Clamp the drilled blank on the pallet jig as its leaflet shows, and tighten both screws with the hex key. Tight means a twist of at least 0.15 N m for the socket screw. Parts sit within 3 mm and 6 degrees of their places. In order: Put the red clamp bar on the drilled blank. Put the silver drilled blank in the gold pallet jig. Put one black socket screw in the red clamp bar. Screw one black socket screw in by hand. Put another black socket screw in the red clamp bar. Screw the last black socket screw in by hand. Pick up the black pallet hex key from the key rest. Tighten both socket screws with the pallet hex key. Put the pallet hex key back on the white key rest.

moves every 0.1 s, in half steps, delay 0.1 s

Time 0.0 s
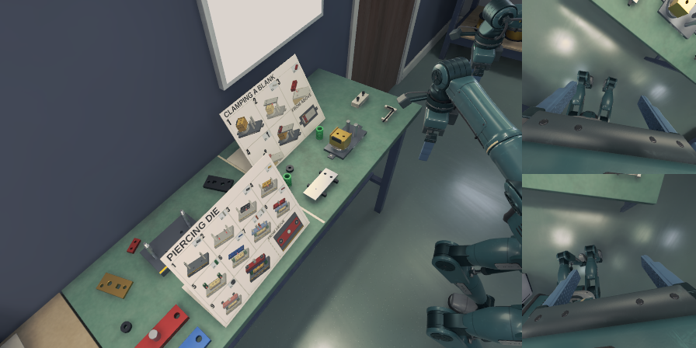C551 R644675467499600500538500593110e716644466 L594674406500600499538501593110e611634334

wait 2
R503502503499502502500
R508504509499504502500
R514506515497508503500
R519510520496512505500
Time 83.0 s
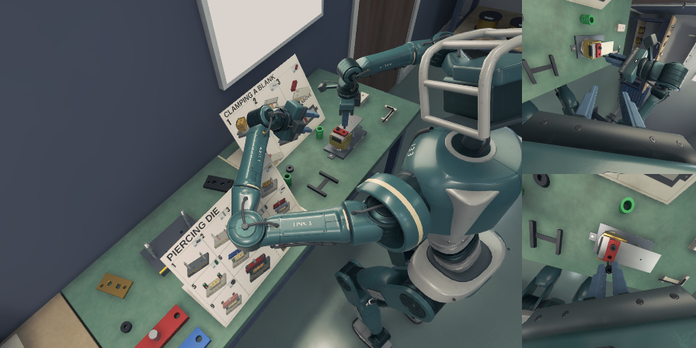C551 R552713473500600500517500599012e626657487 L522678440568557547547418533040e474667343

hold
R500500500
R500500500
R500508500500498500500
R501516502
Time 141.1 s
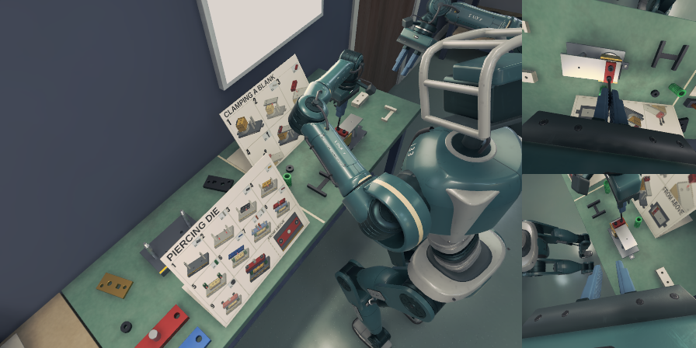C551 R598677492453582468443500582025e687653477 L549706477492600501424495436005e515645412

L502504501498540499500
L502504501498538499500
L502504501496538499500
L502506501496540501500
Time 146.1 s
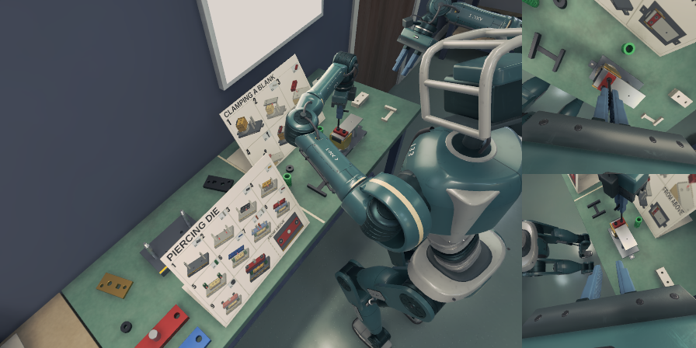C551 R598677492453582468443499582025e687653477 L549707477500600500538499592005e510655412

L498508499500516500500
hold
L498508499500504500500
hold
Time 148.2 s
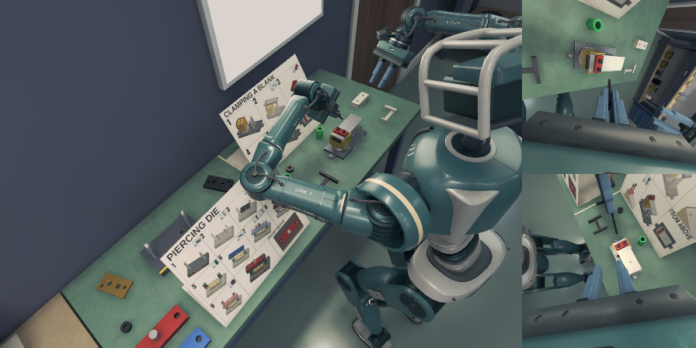C551 R568679475453582468443500582025e669646483 L542690461557570544552428547005e478671375

R405504447 L489476474528522477500
R409504448 L493484481520516483500
R425502457 L495490488511510491500
R446502470
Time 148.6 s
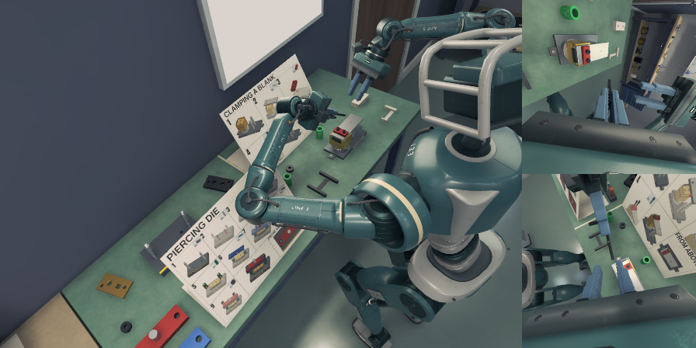C551 R552679466453582468443500582025e653641485 L541687458568558546547418533005e476679366

R470500483
hold
hold
hold
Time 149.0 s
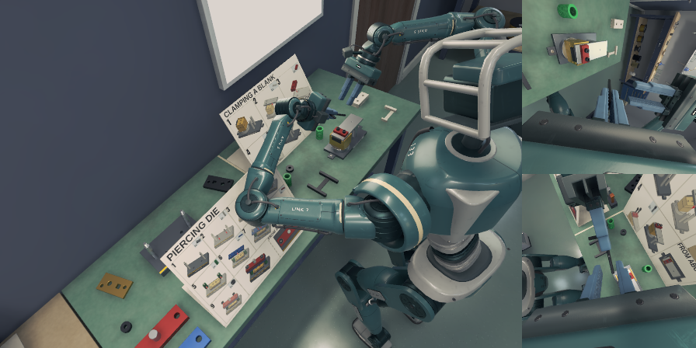C551 R548679464453582468443500582025e649640485 L541687458568558545548418532005e476679366

hold
R493514496
R484528491
R479538486
R479538486
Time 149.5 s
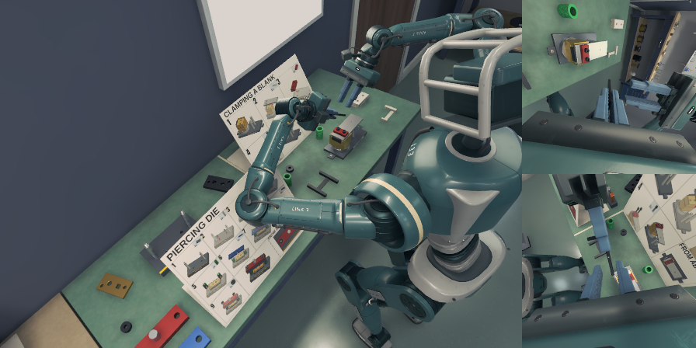C551 R546683463453582468443500582025e646641485 L541687458568558545548418532005e476679366

R481534486
R484528489500500500474
R489518495
hold
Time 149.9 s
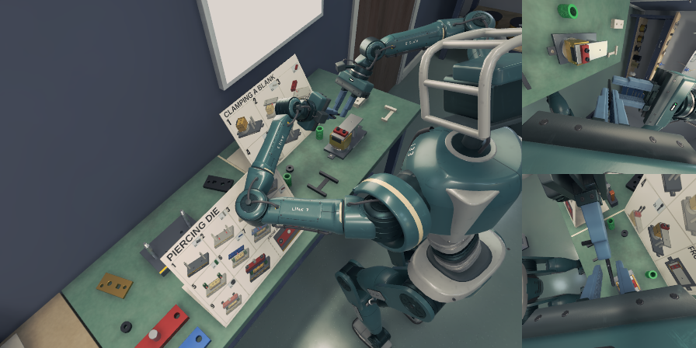C551 R542690460453582467443500582019e642643486 L541687458568558545548418532005e476679366

hold
hold
hold
hold
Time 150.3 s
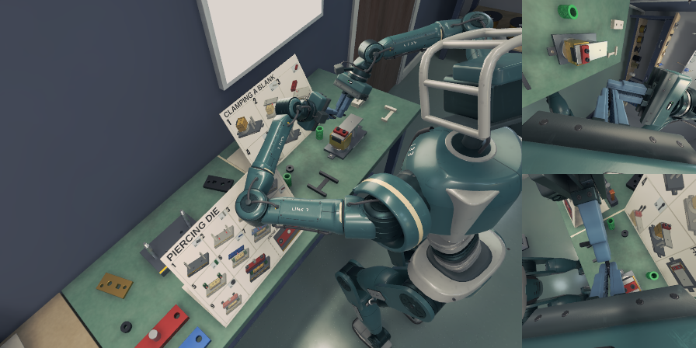C551 R542690460453582467443500582005e642643486 L541687458568558546548418532005e476679366

hold
L500500500500500500519
hold
hold
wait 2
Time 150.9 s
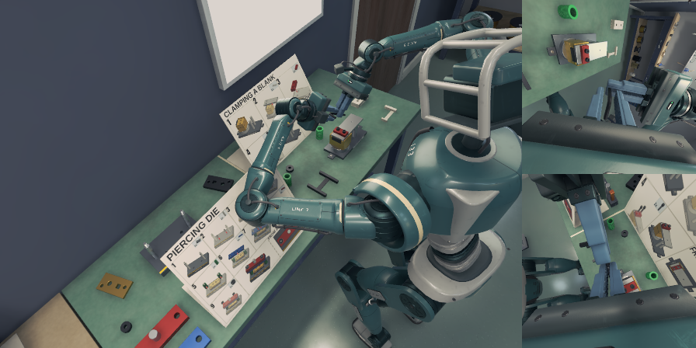C551 R542690460453582468443500582005e642643486 L541687458568558546548418532024e476679366

hold
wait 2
R516502511502496501500 L488486490
R532504520502490501500 L473468480
R537508523504478499500 L462444474
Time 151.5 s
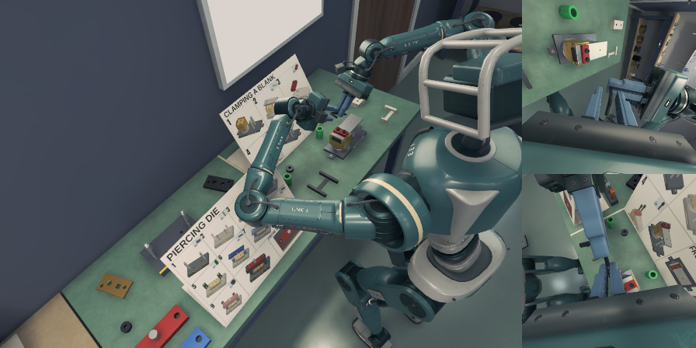C551 R545690463454582467441499580005e645644486 L538684456568558546548418532024e475677364

R535514523507464498500 L460426474
R540520528509448496500 L467412478e495458488
R546524534511436497500 L477412485
R557528540514424496500 L486426490
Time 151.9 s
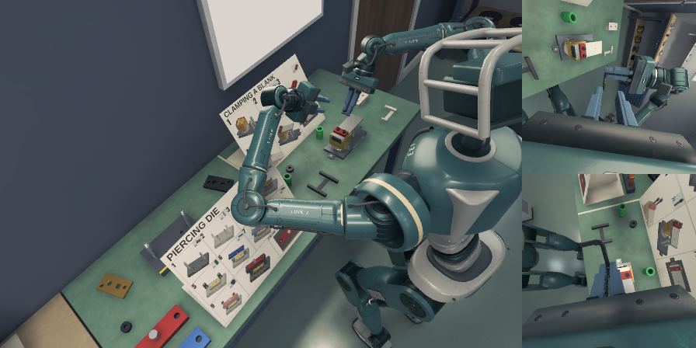C551 R555695469471586458413495550005e646649488 L531665451568558546548418532024e475670362

R564532546516414496500 L492450493
R567534551518408497500 L495474496
R569536556518406497500 L498490499
R569536557520406495500e485504500
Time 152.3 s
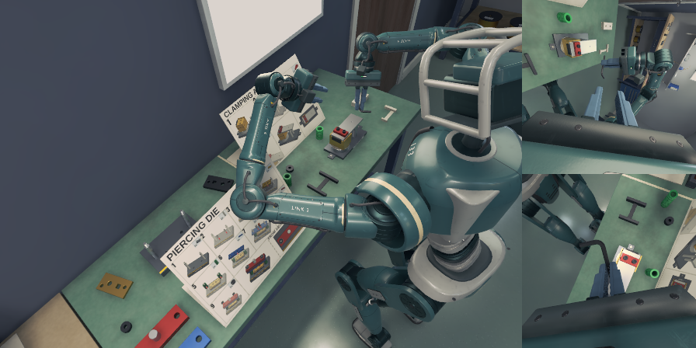C551 R567701479497591459400495494005e643654489 L530660450568558546548418532024e475667363

R568536559520406497500e492500500
R566534561516406503500
R564534560512406510500
R562534560508406515500
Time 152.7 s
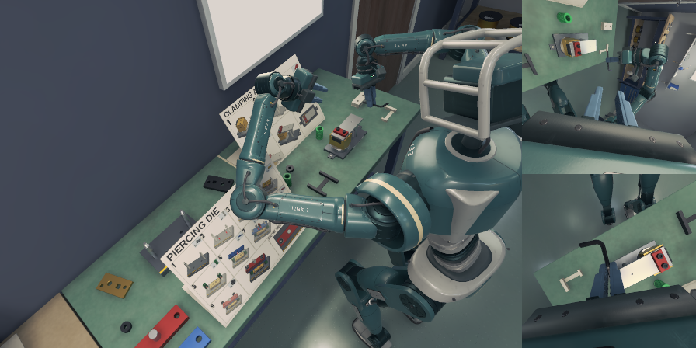C551 R581709491518595476426497433005e645655489 L530660450568558546548418532024e475667363

R560532559505406518500
R558534559503404518500
R556534558503404518500e562514495
R554534557505406518500
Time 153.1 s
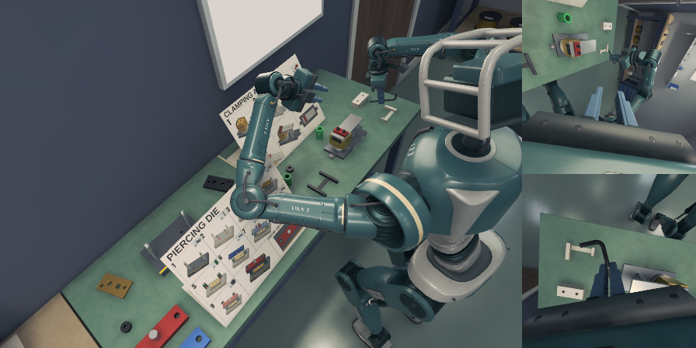C551 R594716503517598492486495401005e657659489 L530660450568558546548418532024e475667363

R553534555503408518500
R547544547501412517500
R535552537500418515500
R519566520499430512500
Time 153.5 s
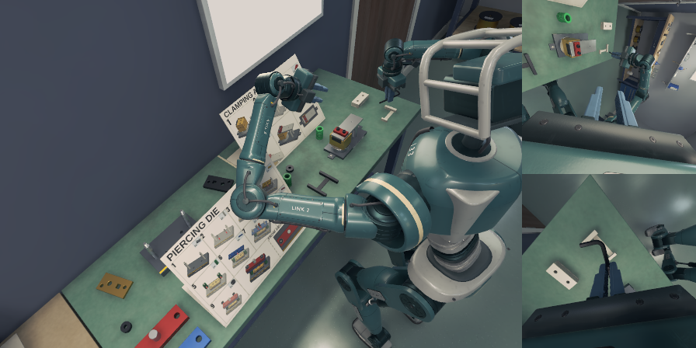C551 R603725513506600502548499412005e670664487 L530660450568558546548418532024e475667363

R506576508495442509500
R501574502496456507500
R500562500496470505500
R501546498499484504500e498510501
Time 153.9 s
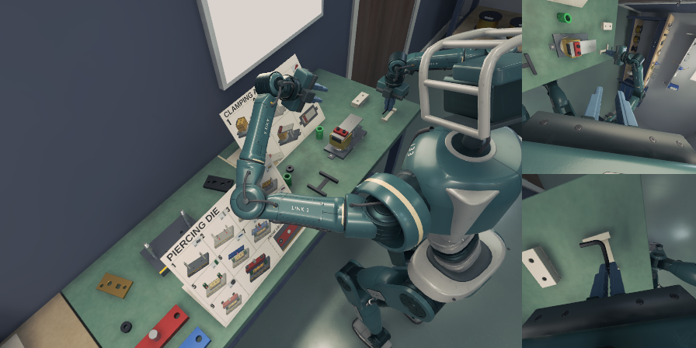C551 R604740514501600501574500433005e672670486 L530660450568558546548418532024e475667363

R498534499
R498518499500500500500
R500508500
hold
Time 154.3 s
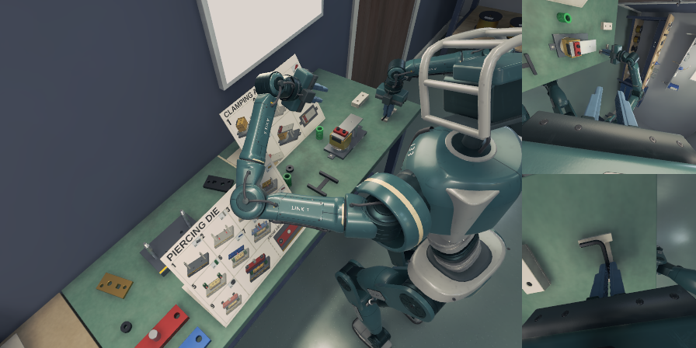C551 R604744514500600500576500435005e671671486 L530660450568558546548418532024e475667363

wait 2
R500502500
R500506500
R500510500
R500500500
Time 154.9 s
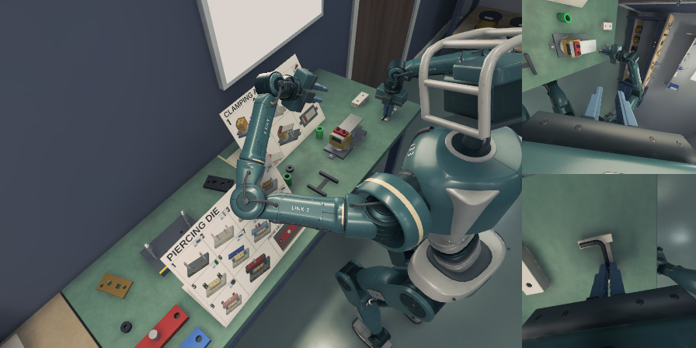C551 R604745514500600500576500435005e671671486 L530660450568558546548418532024e475667363

hold
hold
hold
hold
hold
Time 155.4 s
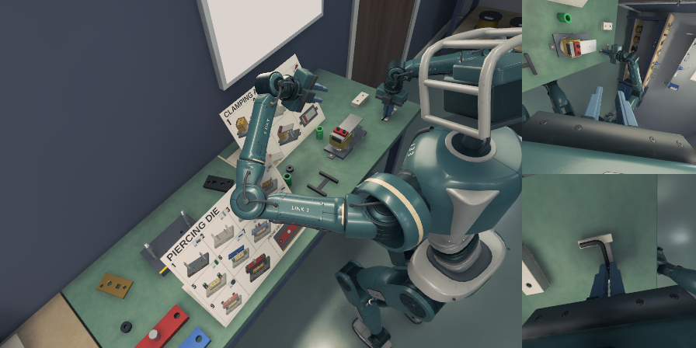C551 R604745514500600500576500435005e671671486 L530660450568558546548418532024e475667363

R500500500500500500514
hold
hold
hold
R500494500500500500492
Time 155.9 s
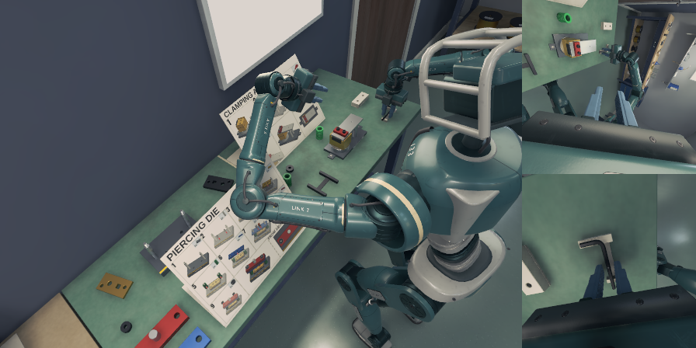C551 R604745514500600500576500435019e671671486 L530660450568558546548418532024e475667363

R500476500
R501452498500500500510
R505426491
R511410484500500500532
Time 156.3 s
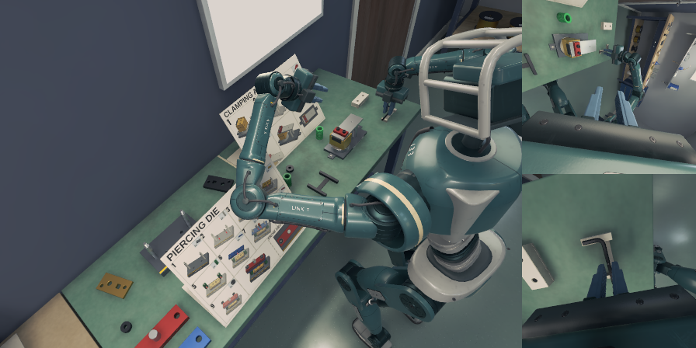C551 R604738514500600500576500435016e673668486 L530660450568558546548418532024e475667363

R515404477
R517414476500500500521
R514432479
R510454486
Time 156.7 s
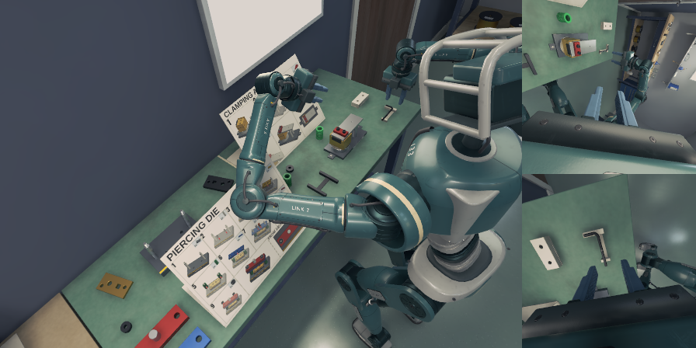C551 R607719509500600501576501435050e679663483 L530660450568558546548418532024e475667363

R504476493
hold
hold
hold
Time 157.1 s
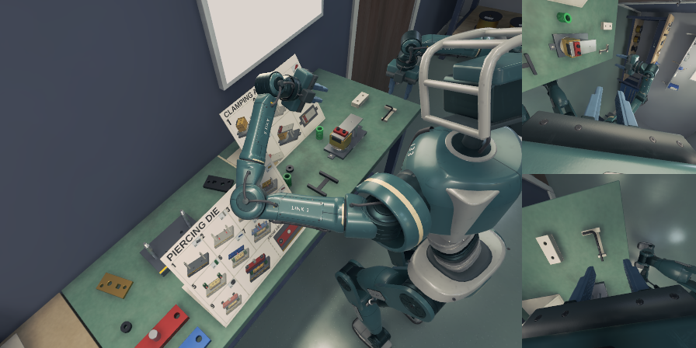C551 R608714508500600501576501435050e679663483 L530660450568558546548418532024e475667363

hold
hold
hold
hold
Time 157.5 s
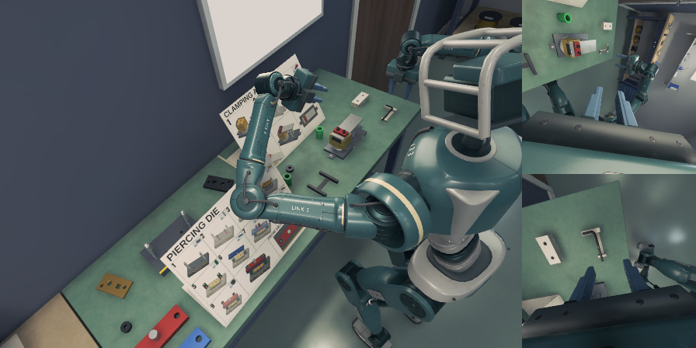C551 R608715508500600501576501435050e679663483 L530660450568558546548418532024e475667363

hold
hold
hold
hold
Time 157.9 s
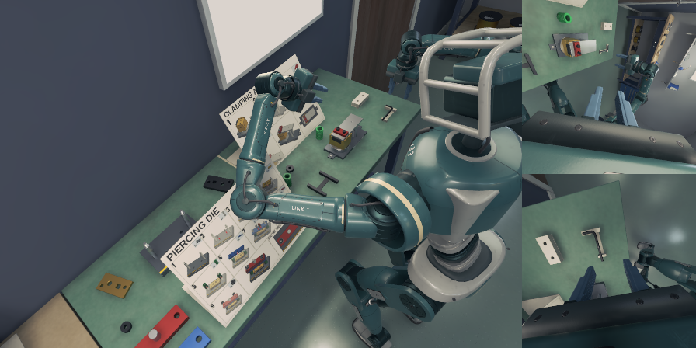C551 R608715508500600501576501435050e679663483 L530660450568558546548418532024e475667363

done
